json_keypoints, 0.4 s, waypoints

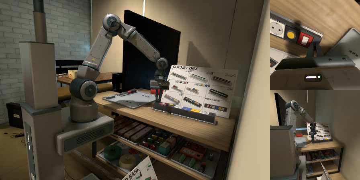R 422 -240 59, 0 1 -100, -63 78 1, 8. Base. Camera -367 -729 323, 74 64 -22, 66 -75 5
{"arm": {"points": [421.9, -241.1, 178.5, 431.0, -250.7, 58.4, 413.5, -229.2, 58.6]}, "base": [0.0, 0.0, 0.000]}

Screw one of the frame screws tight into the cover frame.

{"arm": {"points": [421.6, -241.4, 178.4, 422.5, -253.2, 58.3, 422.3, -227.0, 58.5]}}
